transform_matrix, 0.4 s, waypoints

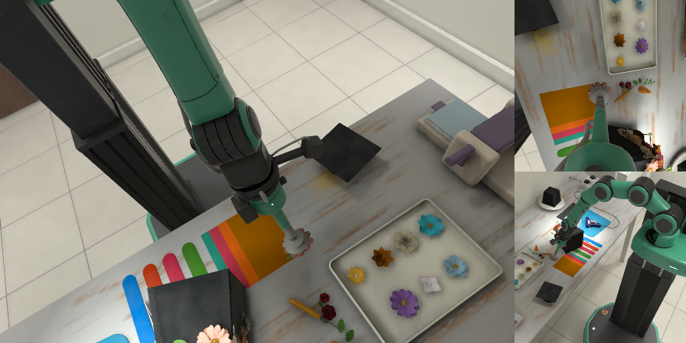R 123 -525 75, 10 -26 -96, -7 -96 26, 0. Camera 51 -696 617, 14 53 -84, 85 -49 -17
matrix: 0.993 -0.066 0.103 0.123 -0.037 -0.964 -0.265 -0.525 0.116 0.259 -0.959 0.075; gripper: 0.000

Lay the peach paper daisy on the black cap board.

matrix: 0.956 0.219 0.197 0.249 0.253 -0.953 -0.168 -0.448 0.151 0.211 -0.966 0.080
